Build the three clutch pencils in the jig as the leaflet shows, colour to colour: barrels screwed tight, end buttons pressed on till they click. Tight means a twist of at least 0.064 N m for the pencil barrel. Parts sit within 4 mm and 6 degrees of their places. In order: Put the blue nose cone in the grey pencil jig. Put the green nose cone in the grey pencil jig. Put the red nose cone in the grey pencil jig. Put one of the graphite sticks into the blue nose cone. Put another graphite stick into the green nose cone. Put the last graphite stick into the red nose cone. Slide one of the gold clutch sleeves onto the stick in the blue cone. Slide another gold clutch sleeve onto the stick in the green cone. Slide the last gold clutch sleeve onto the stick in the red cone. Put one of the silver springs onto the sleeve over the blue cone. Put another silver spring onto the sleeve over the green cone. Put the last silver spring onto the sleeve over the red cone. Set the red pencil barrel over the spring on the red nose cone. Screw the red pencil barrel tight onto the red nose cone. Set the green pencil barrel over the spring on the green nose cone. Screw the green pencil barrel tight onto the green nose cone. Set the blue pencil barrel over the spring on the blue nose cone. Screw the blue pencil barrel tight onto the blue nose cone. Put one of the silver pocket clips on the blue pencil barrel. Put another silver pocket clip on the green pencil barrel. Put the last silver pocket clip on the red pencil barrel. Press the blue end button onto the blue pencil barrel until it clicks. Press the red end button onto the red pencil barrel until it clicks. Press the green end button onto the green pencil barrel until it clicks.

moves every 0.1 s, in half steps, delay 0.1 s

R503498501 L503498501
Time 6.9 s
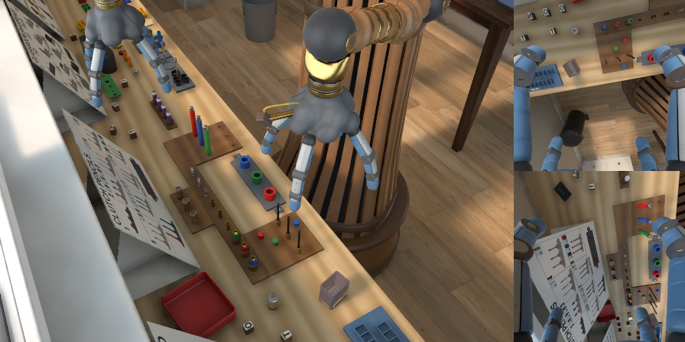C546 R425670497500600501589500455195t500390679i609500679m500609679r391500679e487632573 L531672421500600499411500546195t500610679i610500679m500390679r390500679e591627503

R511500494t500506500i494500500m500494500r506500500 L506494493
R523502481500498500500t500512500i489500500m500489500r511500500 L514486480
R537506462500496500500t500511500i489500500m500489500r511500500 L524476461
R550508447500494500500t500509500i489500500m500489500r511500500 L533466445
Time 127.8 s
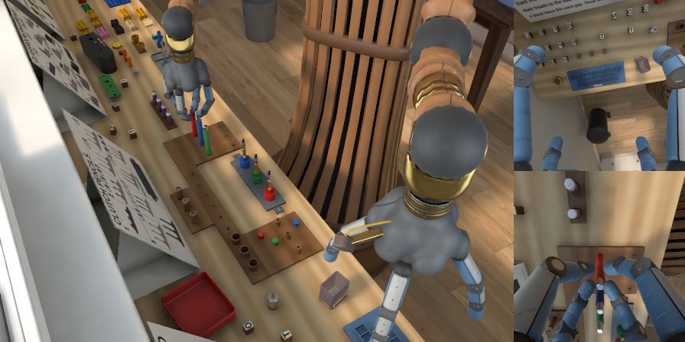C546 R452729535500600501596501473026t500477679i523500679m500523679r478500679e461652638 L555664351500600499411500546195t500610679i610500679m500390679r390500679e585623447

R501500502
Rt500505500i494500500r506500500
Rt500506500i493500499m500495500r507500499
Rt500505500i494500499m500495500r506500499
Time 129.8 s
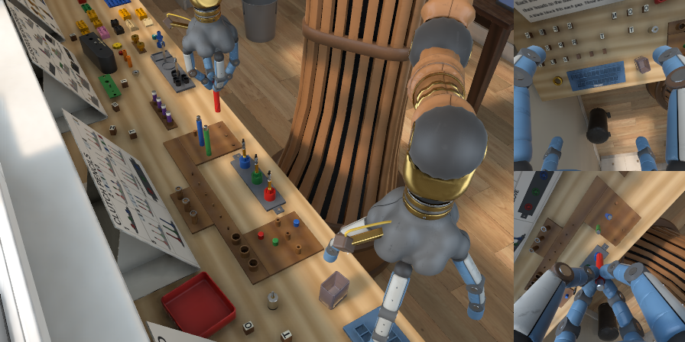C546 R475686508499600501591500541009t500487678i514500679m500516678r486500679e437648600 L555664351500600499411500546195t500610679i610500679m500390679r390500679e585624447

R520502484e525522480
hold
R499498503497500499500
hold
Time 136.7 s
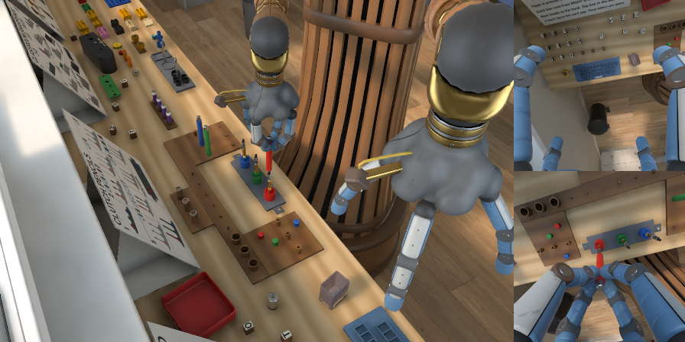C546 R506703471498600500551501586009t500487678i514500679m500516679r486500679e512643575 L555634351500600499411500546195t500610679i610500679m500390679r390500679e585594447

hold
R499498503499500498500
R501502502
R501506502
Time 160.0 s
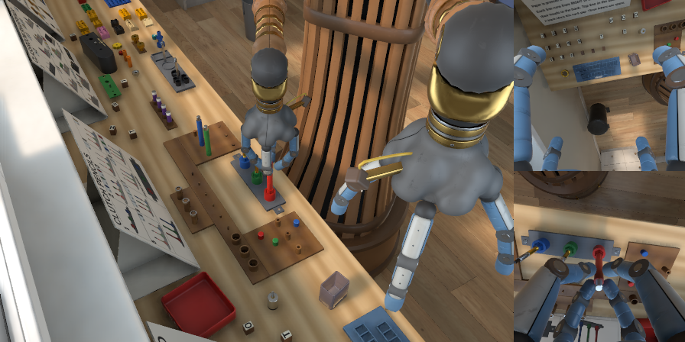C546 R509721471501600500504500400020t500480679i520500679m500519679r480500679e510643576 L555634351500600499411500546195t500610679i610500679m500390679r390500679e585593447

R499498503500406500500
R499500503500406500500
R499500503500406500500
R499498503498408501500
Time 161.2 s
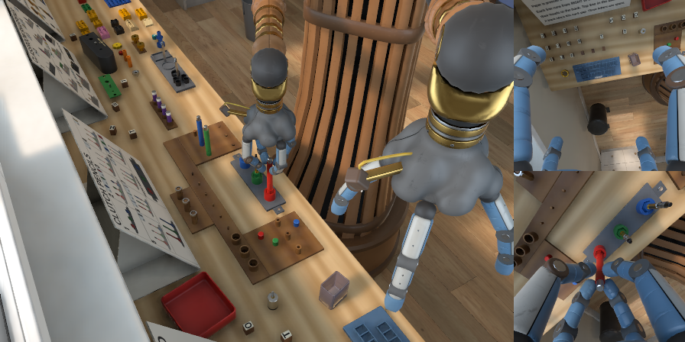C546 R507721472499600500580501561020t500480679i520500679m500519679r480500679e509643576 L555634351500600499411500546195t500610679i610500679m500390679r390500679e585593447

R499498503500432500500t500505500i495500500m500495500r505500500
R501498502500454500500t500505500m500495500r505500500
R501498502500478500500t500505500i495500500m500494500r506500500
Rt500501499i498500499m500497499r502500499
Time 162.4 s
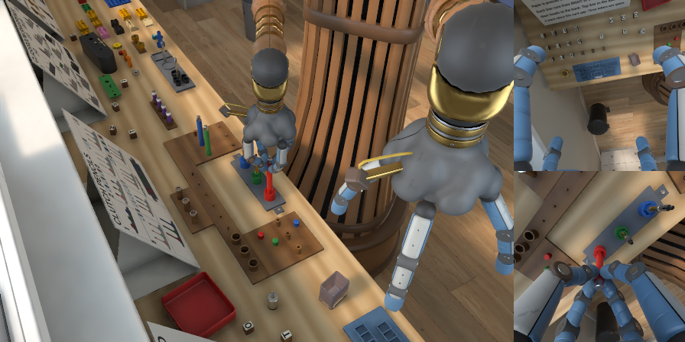C546 R507721472499600500591501541010t500485678i515500678m500515679r486500678e509643576 L555634351500600499411500546195t500610679i610500679m500390679r390500679e585593447

R500498504500594500500
R499500503500594500500
R499500503499594498500
R499498503499594498500
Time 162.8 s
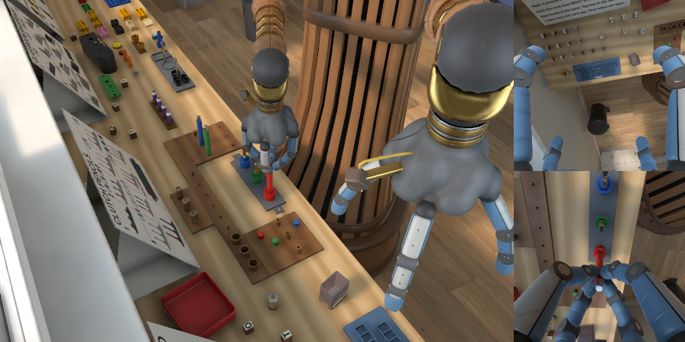C546 R508721472499600500595501470010t500485678i515500678m500515679r486500678e509643576 L555634351500600499411500546195t500610679i610500679m500390679r390500679e585593447

R499498503499594498500
R499498503499594498500
R499498503500594500500
R499498503500594500500
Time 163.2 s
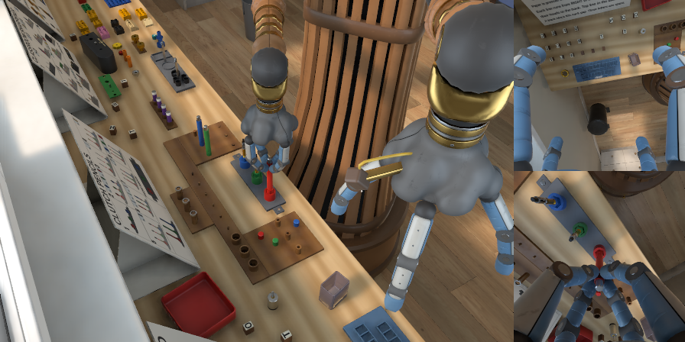C546 R509721471500600500543500410010t500485678i515500678m500515679r486500678e509643576 L555634351500600499411500546195t500610679i610500679m500390679r390500679e585593447

R501498502499594498500
R501498502499594498500
R499498503499594498500
R499498503499594498500
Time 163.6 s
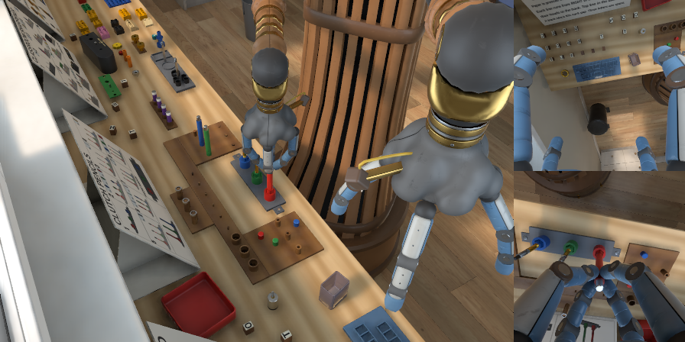C546 R509721470501600499472500404010t500485678i515500678m500515679r486500678e509643576 L555634351500600499411500546195t500610679i610500679m500390679r390500679e585593447

R499498503500594500500
R499498503500594500500
R501498502499594498500
R501500502499594498500
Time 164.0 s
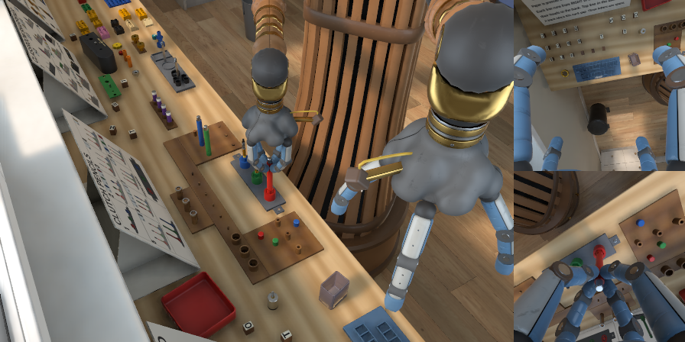C546 R509721470501600499415500447010t500485678i515500678m500515679r486500678e509643576 L555634351500600499411500546195t500610679i610500679m500390679r390500679e585593447

R499500503500594500500
R499498503500594500500
R499498503498594501500e509500495
R499500503498594501500
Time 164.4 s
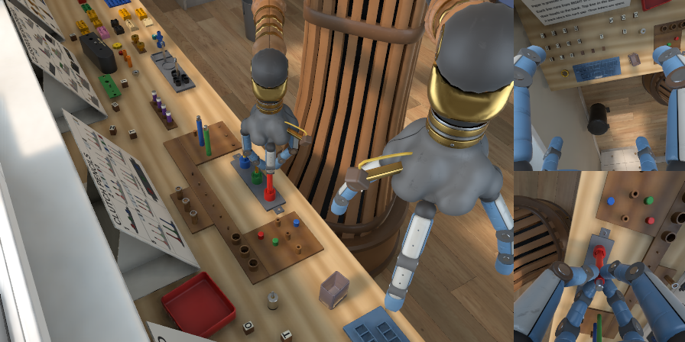C546 R508721469500600499400500505010t500485678i515500678m500515679r486500678e509643576 L555634351500600499411500546195t500610679i610500679m500390679r390500679e585593447

R501500502499606498500
R499498503499604498500t500509495i487499493r513500493
R499498503500596500500t500504498i494500497m500493497r506500497
R499498503500594500500t500499500i500501500m500501500r500500499
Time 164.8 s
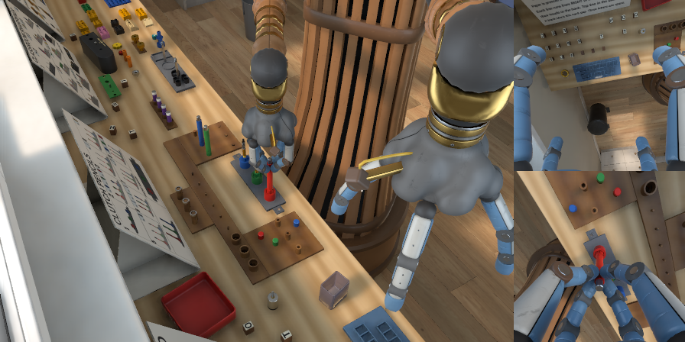C546 R507721470500600499430501571010t500485678i515500678m500515679r485500678e510643576 L555634351500600499411500546195t500610679i610500679m500390679r390500679e585594447

R499498503500586500500i501500500r499500500
R499498503500568500500t500498500i502500500m500502500r499500500
R499498503500530500500t500498500m500502500r498500500
R499500503498468501500t500498499i502500499m500502499
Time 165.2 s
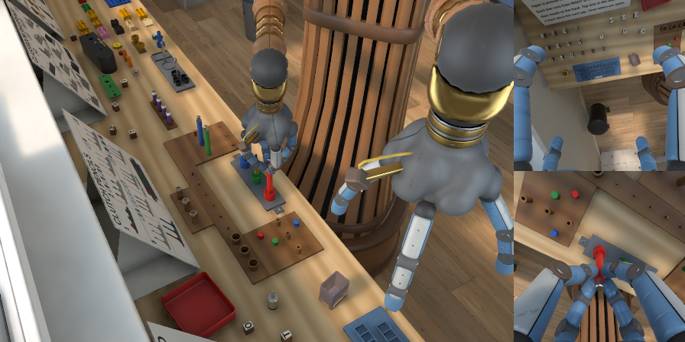C546 R506721470499600499479501598015t500483679i517500679m500517679r483501679e510643576 L555634351500600499411500546195t500610679i610500679m500390679r390500679e585594447

R499500503498422501500r498500500
R499498503500406500500t500499500m500502500
R501498502500404500500i501500501r498499500
R501498502500406500500t500499501i501500501
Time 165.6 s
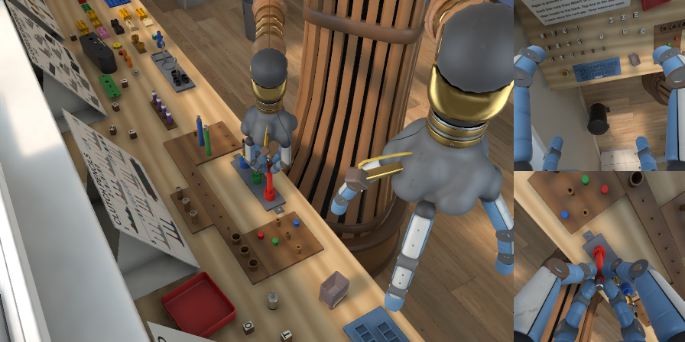C546 R507721470500600499430501572018t500481678i518500678m500519678r482501679e510643576 L555634351500600499411500546195t500610679i610500679m500390679r390500679e585594447

R500498504501406502500i501500501
R500498504500404500500
R499500503500406500500
R499500503498406501500
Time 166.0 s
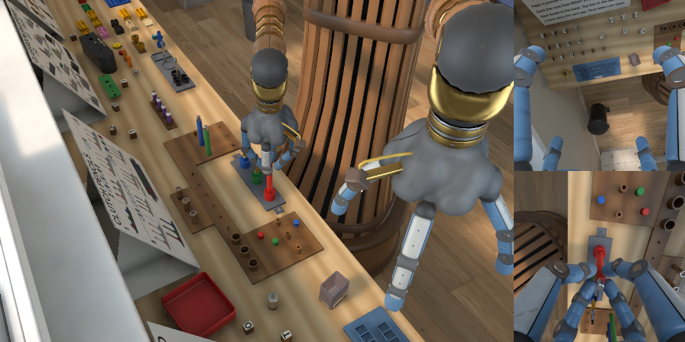C546 R508721470500600499400500498019t500481679i519500679m500519679r480500679e510643576 L555634351500600499411500546195t500610679i610500679m500390679r390500679e585594447

R501498502498406501500
R499498503500406500500
R499498503501406502500
R499498503501406502500
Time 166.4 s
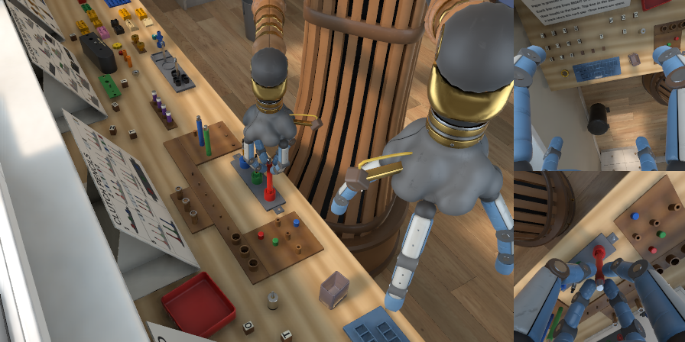C546 R509721470501600499421500439019t500481679i519500679m500519679r480500679e510643576 L555634351500600499411500546195t500610679i610500679m500390679r390500679e585594447

R499498503500406500500
R501500502500406500500
R501500502500406500500
R499498503500406500500
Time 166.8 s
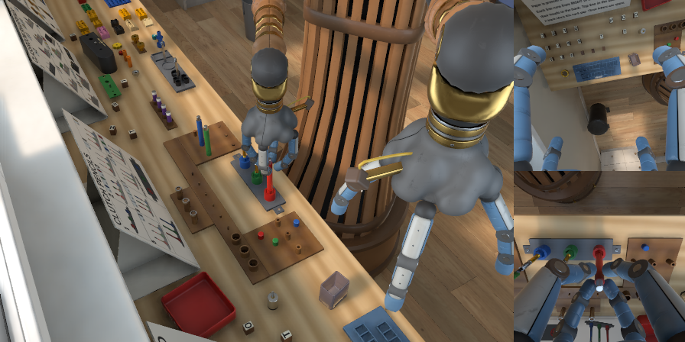C546 R509721471501600499482500402019t500481679i519500679m500519679r480500679e509643576 L555634351500600499411500546195t500610679i610500679m500390679r390500679e585594447

R499498503501406502500
R499498503501404502500
R499500503500404500500
R499500503500406500500
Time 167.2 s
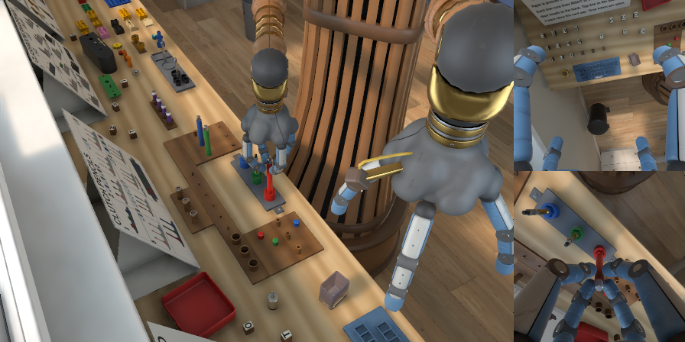C546 R509721471500600501553500415019t500481679i519500679m500519679r480500679e509643576 L555634351500600499411500546195t500610679i610500679m500390679r390500679e585594447

R501498502498406501500
R501498502498406501500
R499500503500406500500
R499500503501406502500
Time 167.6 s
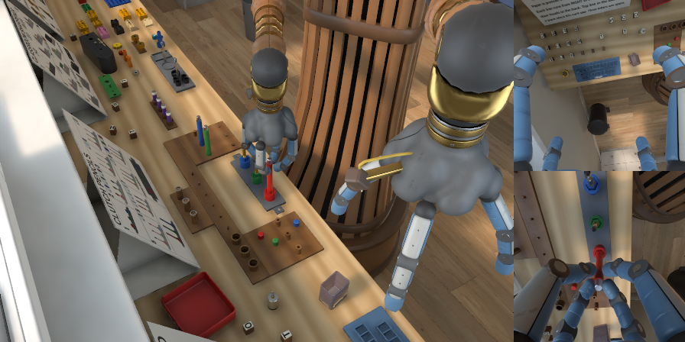C546 R508721472500600500596500471019t500481679i519500679m500519679r480500679e509643576 L555634351500600499411500546195t500610679i610500679m500390679r390500679e585594447

R499498503499406503500
R499498503500406500500
R500498504500406500500t500501500i499500500m500499500r501500500
R501498502500422500500t500505500i495500500m500495500r505500500
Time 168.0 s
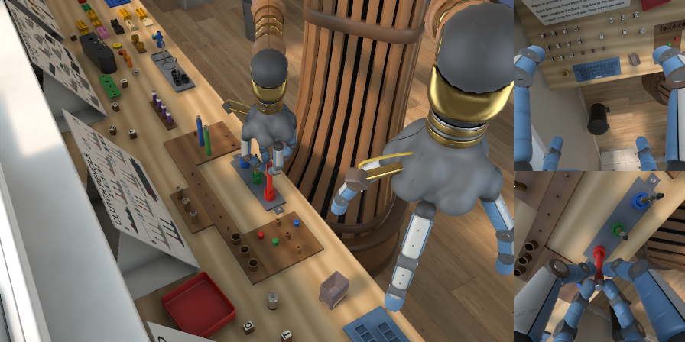C546 R507721472499600500591500542019t500481679i519500679m500519679r480500679e509643576 L555634351500600499411500546195t500610679i610500679m500390679r390500679e585594447

R501498502500442500500
R499498503498466501500t500505500i495500500m500495500r505500500
R499498503498488501500t500501500i494500500m500499500
Rt500504498i494500497m500494497r505500497
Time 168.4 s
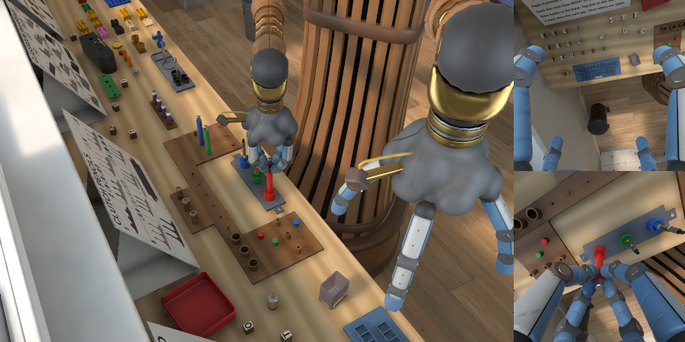C546 R507721471499600500568501573012t500484680i516500680m500516680r484500680e509643576 L555634351500600499411500546195t500610679i610500679m500390679r390500679e585594447

Rt500508495i489500493m500489493r511500493
Rt500511493i485500490m501484490r516500490
hold
Rr514501492
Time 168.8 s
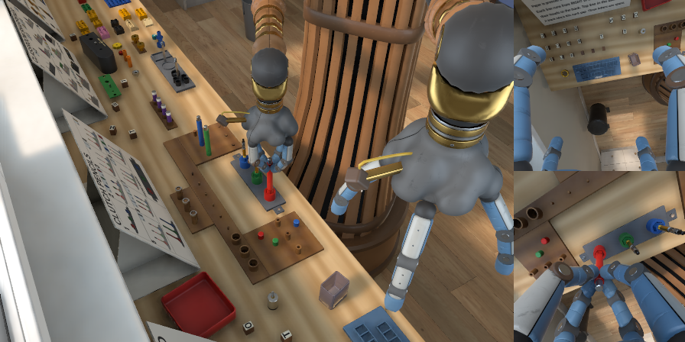C546 R507721471499600500569501573010t500486678i514500679m500515678r485500678e509643576 L555634351500600499411500546195t500610679i610500679m500390679r390500679e585594447

Rm501486492
hold
hold
Re510498492
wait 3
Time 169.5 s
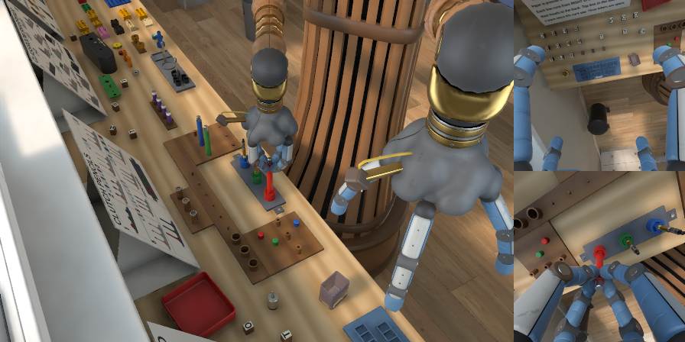C546 R507721471499600500569501573009t500486678i514500679m500515678r485500678e510643576 L555634351500600499411500546195t500610679i610500679m500390679r390500679e585593447

hold
Re512500491
hold
hold
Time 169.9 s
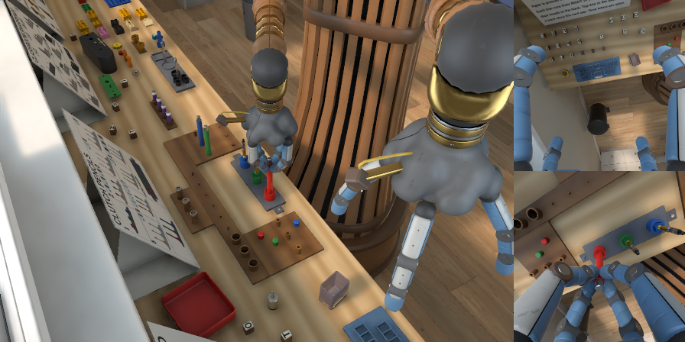C546 R507721471499600500569501573009t500486678i514500679m500515678r485500678e510643576 L555634351500600499411500546195t500610679i610500679m500390679r390500679e585594447

hold
Re512498491
hold
hold
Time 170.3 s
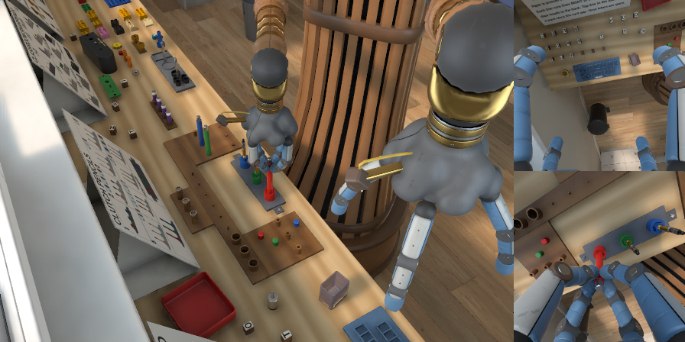C546 R507721471499600500569501573009t500486678i514500679m500515678r485500678e512643576 L555634351500600499411500546195t500610679i610500679m500390679r390500679e585593447

Re514498492
hold
R501500504500504500500
R497500503500536500500
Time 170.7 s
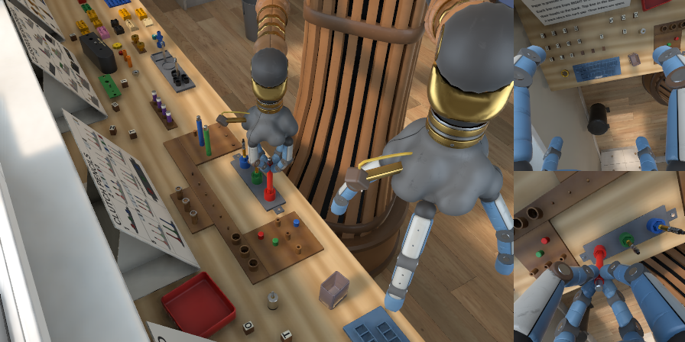C546 R507721471499600500569501572009t500486678i514500679m500515678r485500678e513643576 L555634351500600499411500546195t500610679i610500679m500390679r390500679e585593447

R499498503500572500500t500509495i486499491e516500492
R500498504500590500500
R501500504499592498500
R499500503499592498500
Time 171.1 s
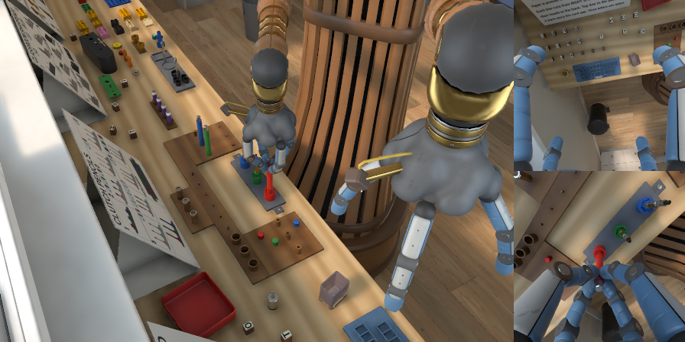C546 R507721472499600500594501535009t500486678i514500678m500515678r485500678e514643576 L555634351500600499411500546195t500610679i610500679m500390679r390500679e585594447

R499498503500592500500
R499498503500592500500e520496490
R499498503499592498500
R501498504499594498500
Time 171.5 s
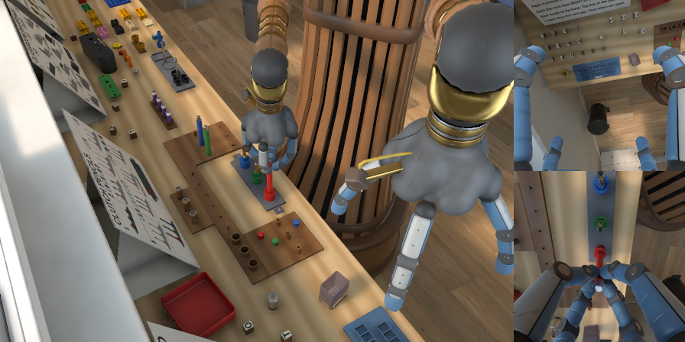C546 R508721472500600500590500457009t500486678i514500678m500515678r485500678e515643576 L555634351500600499411500546195t500610679i610500679m500390679r390500679e585593447

R500498504500596500500
R500498504502596499500
R499498503499596498500e524498489
R501498502499596498500
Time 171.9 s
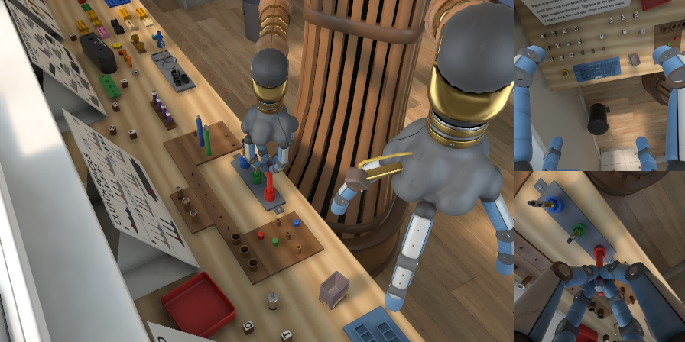C546 R509721471500600500546500411009t500486678i514500678m500515678r485500678e516643576 L555634351500600499411500546195t500610679i610500679m500390679r390500679e585593447

R501498504500596500500
R500500504500598500500
R500500504499600498500e533494490
R499498503499600498500
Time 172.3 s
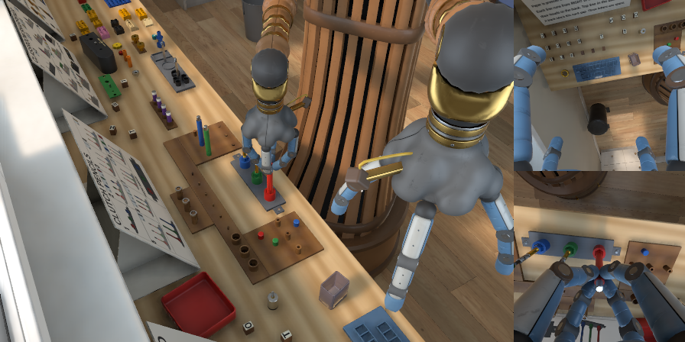C546 R509721470501600500474500403009t500486678i514500678m500515678r485500678e518643575 L555634351500600499411500546195t500610679i610500679m500390679r390500679e585594447

R501498504500600500500
R500498504500602500500e554490484
R500498504500602500500
R501498504500602500500
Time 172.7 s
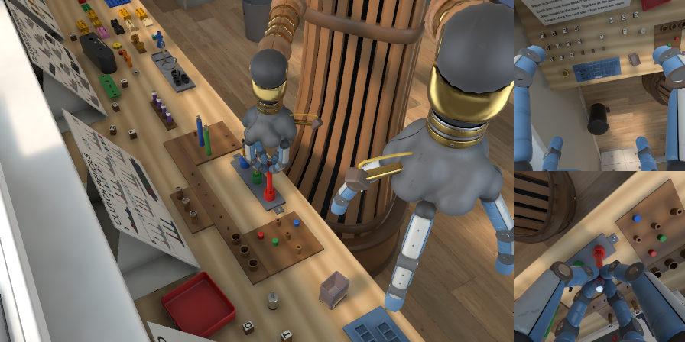C546 R508721470501600499409501459009t500486678i514500678m500515678r485500678e531641573 L555634351500600499411500546195t500610679i610500679m500390679r390500679e585593447

R499500503498602501500
R499500503499602503500
R499498503501602502500i485502491m497486492r513498492
R499498503500602500500
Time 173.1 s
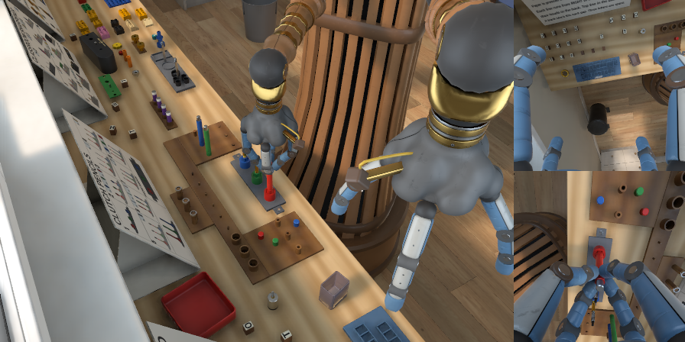C546 R508722469501600498403501526009t500486678i515497678m503515678r486502678e543636569 L555634351500600499411500546195t500610679i610500679m500390679r390500679e585593447

R499498503500600500500i485505492m493486493r512495493
R499498503501600502500i486507493r513493493
R498498501501602502500i487509493m491487493r513491493
R498498501501600502500
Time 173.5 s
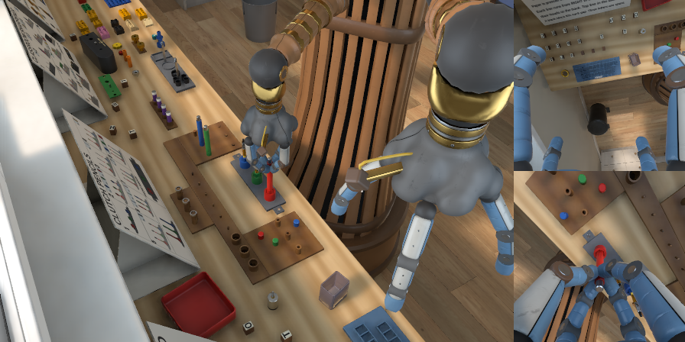C546 R507722470500600499449501586008t500486678i513495678m505514678r486505678e560627559 L555634351500600499411500546195t500610679i610500679m500390679r390500679e585593447

R498498501501568502500t500510495i489511494m489488493r514487492
R498498501499526503500i490512494m488489494
R498498501499504503500m487491494
R499498503500500500500
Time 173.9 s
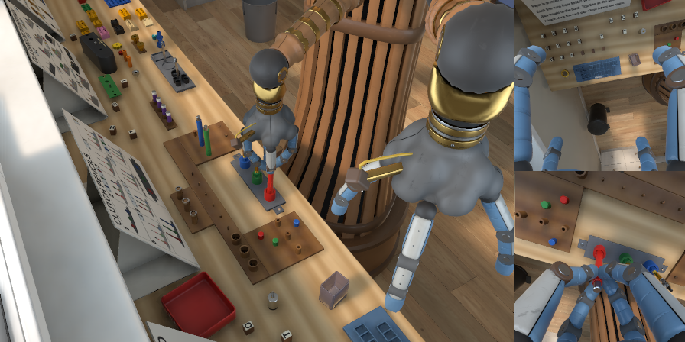C546 R507722471499600499497501600007t500485679i512499677m504512677r485507678e568619552 L555634351500600499411500546195t500610679i610500679m500390679r390500679e585594447

hold
Rt500512493i493500496m494491495
R499500503
Ri490495494m502488493r514488492
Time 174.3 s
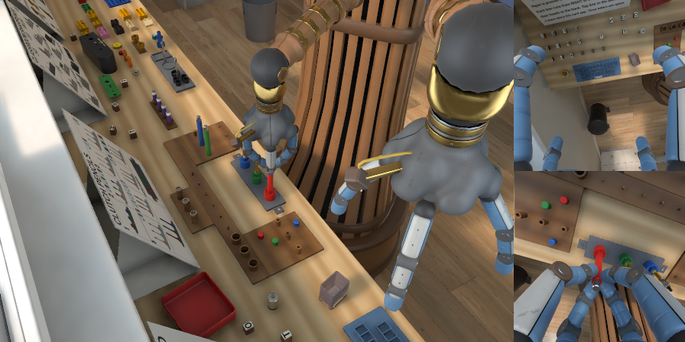C546 R507722471500600499497501600010t500483680i511505677m498513677r485505678e568619552 L555634351500600499411500546195t500610679i610500679m500390679r390500679e585593447

Rt500513493i490498494r513488492
R497500503500484500500
R495500504500460500500r512492493
R496500506500460500500t500506497i495500497m501495497r506496497
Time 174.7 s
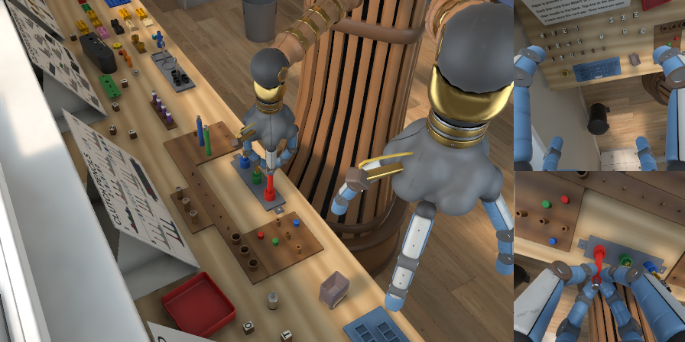C546 R506722471499600499492501600010t500482680i511503677m498512677r485503678e567620552 L555634351500600499411500546195t500610679i610500679m500390679r390500679e585593447

R496502506501480502500t500499500i500499500m501500500r500501500
Ri501500500m500501500r499500500
Rt500498500i502500500m500502500r499500500
R501500502t500498500i502500500m500502500r498499500
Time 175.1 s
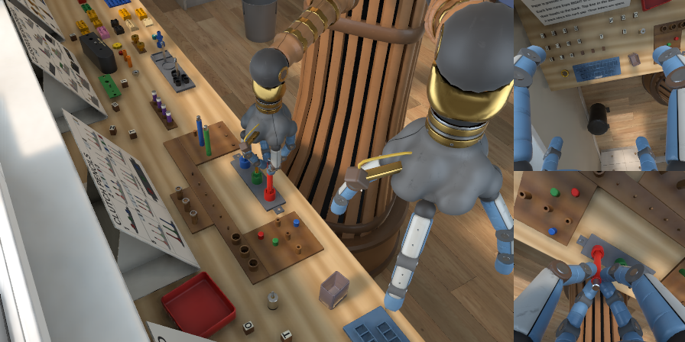C546 R506722471499600499473501596013t500481681i512503677m498513678r483504679e565622555 L555634351500600499411500546195t500610679i610500679m500390679r390500679e585593447

Rt500497500i503500500m500503500r497499500
R499496503t500496499i507499501m501507501r494498500
R499494503t500498499i507498501m501507501r495498500
R499484503t500499499i506497501r497498500
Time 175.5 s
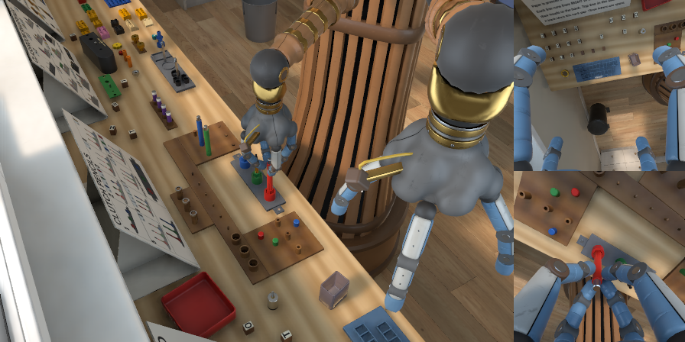C546 R506722471499600499474500596019t500478680i516503677m498516678r480503679e565622555 L555634351500600499411500546195t500610679i610500679m500390679r390500679e585593447

R499470503i504498501m501503501
R501460502r500499500
R501456504m501501500
R501462502
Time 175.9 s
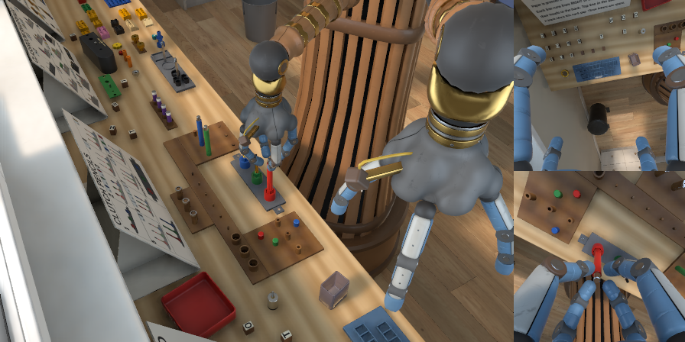C546 R506716471499600499474501596025t500477679i522501678m500522679r478501679e567621555 L555634351500600499411500546195t500610679i610500679m500390679r390500679e585593447

R499472503m500501500
R498482501502472499500e479516506
R499490503502428499500e450542527
R497496503500402500500e435552537
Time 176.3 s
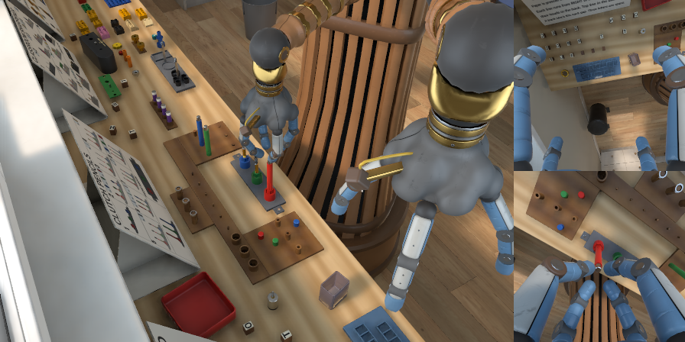C546 R506710470499600499465500594026t500477679i522500679m500522679r478500679e567621556 L555634351500600499411500546195t500610679i610500679m500390679r390500679e585593447

R497496503499394498500
R499496503499394498500
R499496503499394498500
R500496504501422497500
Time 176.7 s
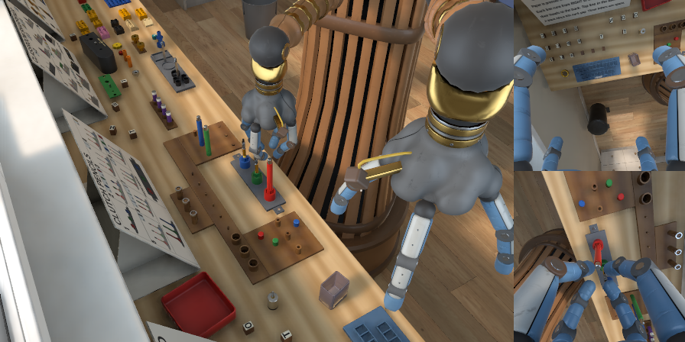C546 R507708470499600499406500533026t500477679i522500679m500523679r478500679e548635568 L555634351500600499411500546195t500610679i610500679m500390679r390500679e585593447

R500498504501466497500
R501500504499492498500
hold
hold
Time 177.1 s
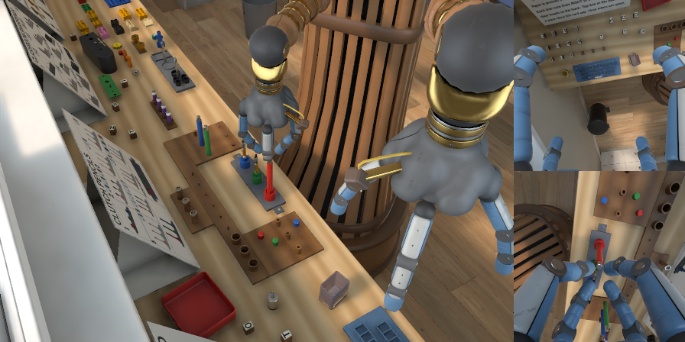C546 R507708470500600499400500508026t500477679i522500679m500523679r478500679e544636569 L555634351500600499411500546195t500610679i610500679m500390679r390500679e585593447

R499498503e480506499
Re457514505
R497500503e446518510
Re445516508
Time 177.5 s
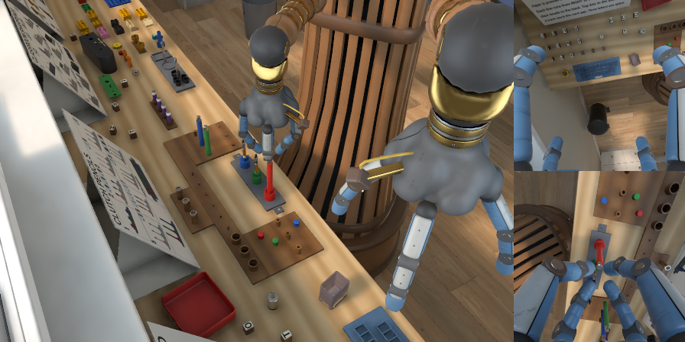C546 R508708470500600499400500508026t500477679i522500679m500523679r478500679e540638571 L556634351500600499411500546195t500610679i610500679m500390679r390500679e585593447

Re447514507
Re453510505
Re458508503
Re462506501
